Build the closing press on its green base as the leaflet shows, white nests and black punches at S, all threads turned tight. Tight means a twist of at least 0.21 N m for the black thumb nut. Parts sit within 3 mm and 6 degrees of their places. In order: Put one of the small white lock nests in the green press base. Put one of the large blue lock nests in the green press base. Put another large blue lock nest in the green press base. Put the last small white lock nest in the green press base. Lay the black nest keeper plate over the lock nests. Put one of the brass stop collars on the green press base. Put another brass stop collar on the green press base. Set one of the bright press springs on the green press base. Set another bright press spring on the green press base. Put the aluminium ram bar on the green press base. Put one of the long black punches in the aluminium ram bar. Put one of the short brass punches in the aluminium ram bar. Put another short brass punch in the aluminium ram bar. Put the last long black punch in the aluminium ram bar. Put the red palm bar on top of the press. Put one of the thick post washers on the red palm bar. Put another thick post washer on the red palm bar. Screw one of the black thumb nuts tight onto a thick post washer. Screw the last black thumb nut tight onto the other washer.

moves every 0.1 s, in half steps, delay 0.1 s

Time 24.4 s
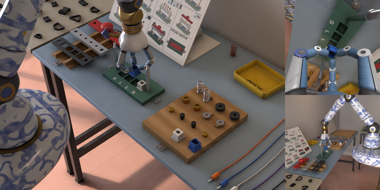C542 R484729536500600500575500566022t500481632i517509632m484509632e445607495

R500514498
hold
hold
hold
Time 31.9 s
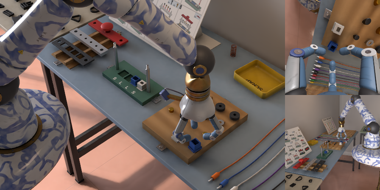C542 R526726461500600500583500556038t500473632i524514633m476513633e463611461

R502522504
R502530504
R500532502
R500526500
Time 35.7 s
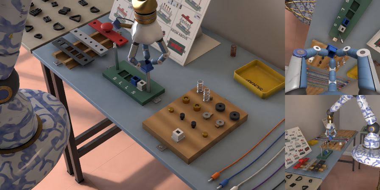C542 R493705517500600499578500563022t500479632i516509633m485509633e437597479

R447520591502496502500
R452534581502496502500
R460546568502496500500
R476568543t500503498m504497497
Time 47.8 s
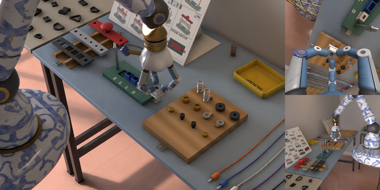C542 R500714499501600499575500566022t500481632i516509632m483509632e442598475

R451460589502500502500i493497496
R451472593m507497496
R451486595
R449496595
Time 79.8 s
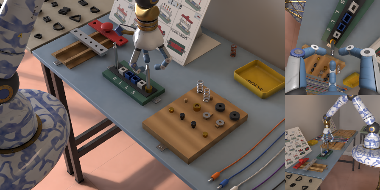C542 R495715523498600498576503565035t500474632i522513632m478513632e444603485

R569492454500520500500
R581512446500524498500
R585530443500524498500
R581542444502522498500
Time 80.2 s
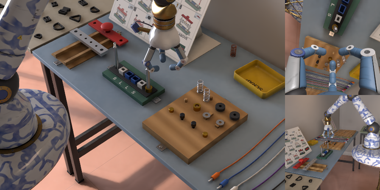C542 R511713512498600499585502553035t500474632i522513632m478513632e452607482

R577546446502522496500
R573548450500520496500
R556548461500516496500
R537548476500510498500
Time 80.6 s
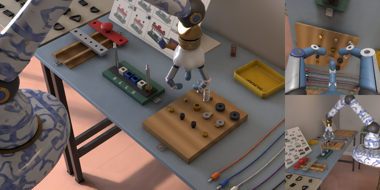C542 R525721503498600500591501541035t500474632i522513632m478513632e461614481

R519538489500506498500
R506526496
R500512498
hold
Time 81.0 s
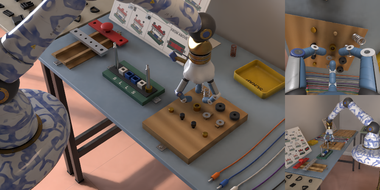C542 R530729499499600500593501536035t500474632i522513632m478513632e467619481

hold
hold
hold
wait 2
R500512502
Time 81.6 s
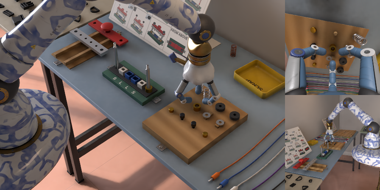C542 R530730499499600500593500536035t500474632i522513632m478513632e467619481

R500522502
R500530502
R500532502
R500526502
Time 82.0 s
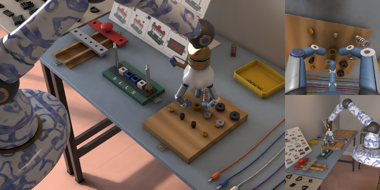C542 R530735500499600500593501536035t500474632i522513632m478513632e469622482

R500516500
R500508500
hold
hold
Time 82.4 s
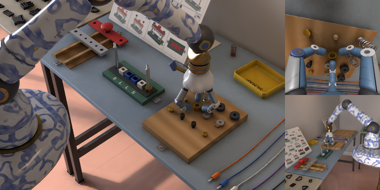C542 R530738500499600500593500536035t500474632i522513632m478513632e470624482

Rt500503500i498499500m502499500
Rt500505500i496498500m504497500
Rt500505500
Rt500504500i496498500m504497500
Rt500503500i496497500m504498500
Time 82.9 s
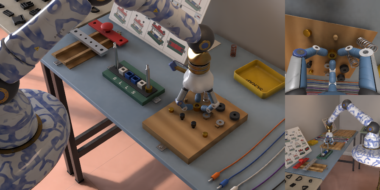C542 R530738500499600500593500536027t500479632i519511632m481511632e470623482

Rt500503500i496497500m504498500
Rt500503500i497498500
Rt500503498i495497497m505497497
Rt500507495i489494492m511494492
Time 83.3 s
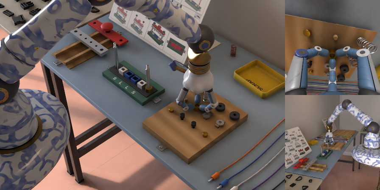C542 R530738500499600500593500536019t500482633i515508633m485509632e470623482

Rt500506496i491495494m509495494
Rt500504498i493496496m507496496
Rt500505497i492496495m508495495
Ri491495495m509495494
Ri492496495m508495495
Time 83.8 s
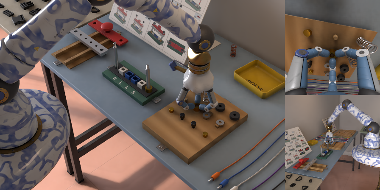C542 R530738500499600500593500536017t500483632i514508632m486508632e470623482

Rt500504497i493496495m507495495
R500498500t500503498i494497496m506496496
R500482500
R498462500
R492440506i495497497
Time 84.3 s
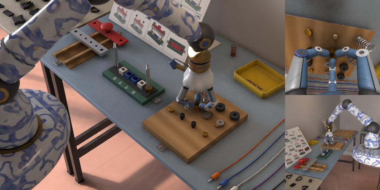C542 R530734500500600500593500536017t500483632i514508632m486508632e468621482

R483424513500498500500
R464426532500494500500
R443438549500490500500
R433446560500488500500
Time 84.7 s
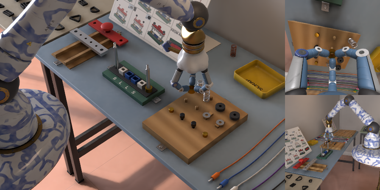C542 R525721504500600501592500538017t500483632i514507632m486508632e462614482

R426450564500488502500
R424456566500488502500
R424462568500486502500i495498497m505497496
R422472568500486502500
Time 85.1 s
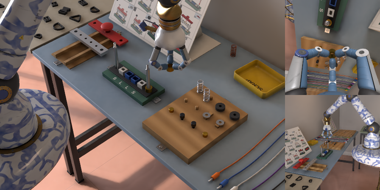C542 R509711518500600501588499547017t500483632i514507632m486508632e450605484

R418482570500488502500
R418488572500488500500m505496497
R418488572500486500500
R418488572500486502500
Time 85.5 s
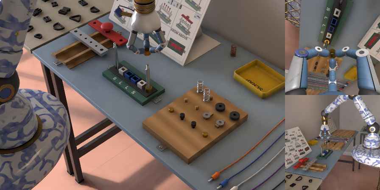C542 R492707533501600500583499555017t500483632i514508632m486508632e440601487

R418490572500486502500
R422490570500488502500
R426492564500488500500
R443504549500490500500
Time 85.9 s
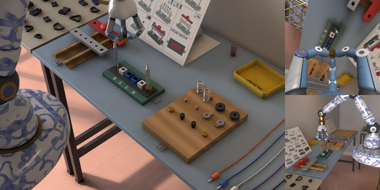C542 R473705549500600500577500564017t500483632i514508632m486508632e432600492

R462518534
R481524517502498502500
R494520506
R500512500
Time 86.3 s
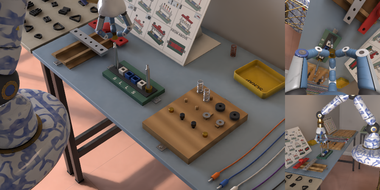C542 R468708554500600500575500566017t500483632i514508632m486508632e432601495

hold
hold
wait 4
R500500500
R500506498
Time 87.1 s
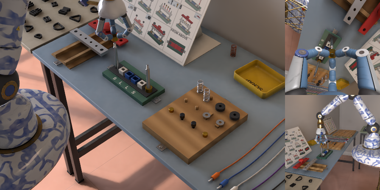C542 R468710554500600500575500566017t500483632i514508632m486508632e432602496

R500510498500500502500
R502510498500500504500
R502510498t500502499i496498498m504496497
R500510498
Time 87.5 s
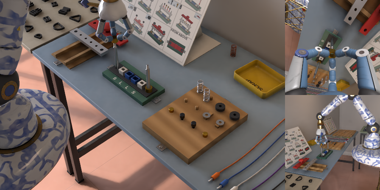C542 R468711553498600500575502566017t500483632i514508632m486508632e434602496

R498510500
R500510500
R500510500i497498498
R500510500
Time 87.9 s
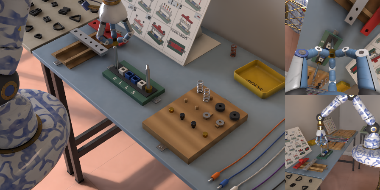C542 R468714553498600500575502566017t500482632i514507632m486507632e434603497

R500510500m504497497
R500510500
R500510500
R500510500
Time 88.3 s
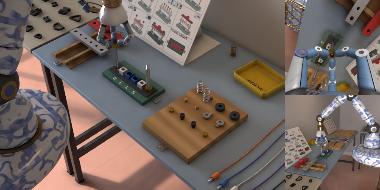C542 R468716553498600500575502566017t500482632i514507632m486507632e435604498

R500510500
R500510500
R500506500
hold
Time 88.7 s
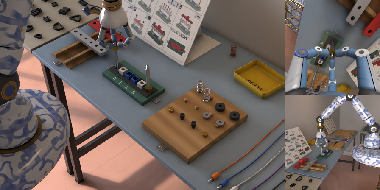C542 R468718553498600500575502566017t500482632i514507632m486507632e435605499

hold
R502514500
R502530500
R500546500
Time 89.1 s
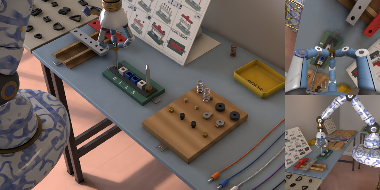C542 R468719553498600500575502566017t500482632i514507632m486507632e436605499

R500556500
R500558498
R500554498
R500540500
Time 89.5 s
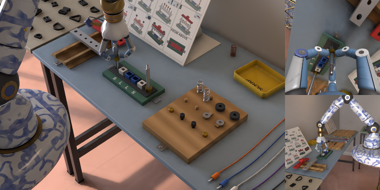C542 R468732553498600500575502566017t500482632i514507632m486507632e440611505

R500526500
hold
hold
hold
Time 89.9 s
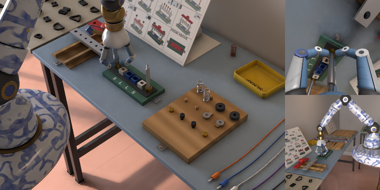C542 R468737553498600500575502566017t500482632i514507632m486507632e441613507

hold
R500500500i498499499m502498499
Rt500501500i499500500m501499500
Rt500499500i501500500m499500500
Rt500498500i501501500m499501500
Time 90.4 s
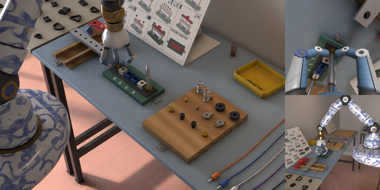C542 R468737553498600500575502566017t500482632i514507632m486507632e441613507

Rt500497500i502501500m498501500
Rt500493500i507505500m493505500
Ri507505500m493505500
hold
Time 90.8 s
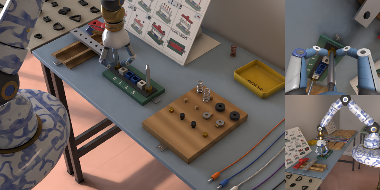C542 R468737553498600500575502566029t500476632i519510632m481510632e441613507

Rm497503501
hold
hold
hold
R500482500
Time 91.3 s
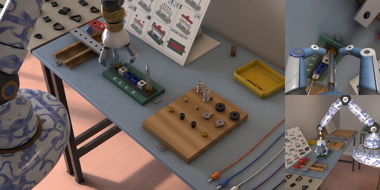C542 R468737553498600500575502566035t500474632i522512632m478513633e441613507

R500458498
R500428498
R502408498
R506404496
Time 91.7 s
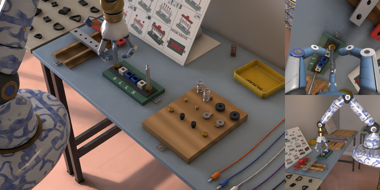C542 R468723553498600501575501566035t500474632i522512632m478513633e437606501

R514416493m500499500
R539444480
R564470467
R585490455
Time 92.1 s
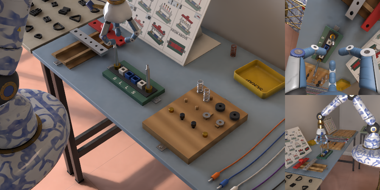C542 R476710549498600501575501566035t500474632i522512632m478512633e436603494

R595498449
R599500447500500498500
R599500447
R599502447
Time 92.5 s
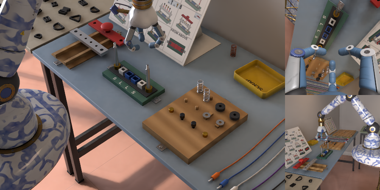C542 R496710538498600501575501566035t500474632i522512632m478512633e445606491

R599506447498500498500
R599512447
R597518447
R597520447500500496500
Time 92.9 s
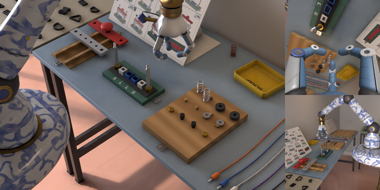C542 R517712527498600500575501566035t500474632i522512632m478512633e457613489

R591522451
R572528462
R549534475
R527532487
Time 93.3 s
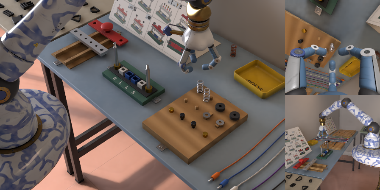C542 R532717520499600500575501566035t500474632i522512632m478512633e465620487

R508524496
R500514498
hold
hold
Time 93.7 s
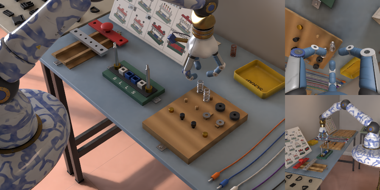C542 R534722519500600500575500566035t500474632i522512632m478512633e468624487

hold
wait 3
R500514500
R502530500
R502542502
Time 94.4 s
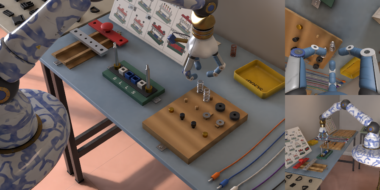C542 R534724519500600500575500566035t500474632i522512632m478512633e469625487

R502544500
R500534500
R500522500
R500510500
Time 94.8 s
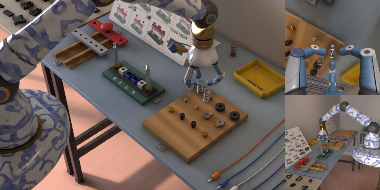C542 R534731519500600500575500566035t500474632i522512632m478512633e471628488

R500504500
hold
Rt500503500i498499500m503499500
Rt500508500i493496500m507496500
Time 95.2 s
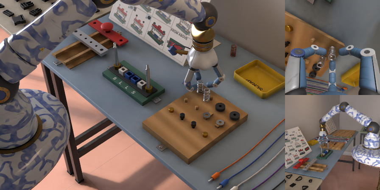C542 R534733519500600500575500566034t500475632i522512632m478512633e471629489

Rt500501500i498499500m502499499
Rt500507496i490494494m510494493
Rt500502500i497499500m503498500
Ri497499501
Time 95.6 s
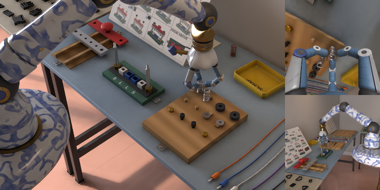C542 R534733519500600500575500566019t500481630i515508630m485508629e471629489

Rt500498502i501501502m498501502
Rt500507496i489494493m511494493
Rt500515490i480488484m520489484
Rt500518487i478487480m523487480
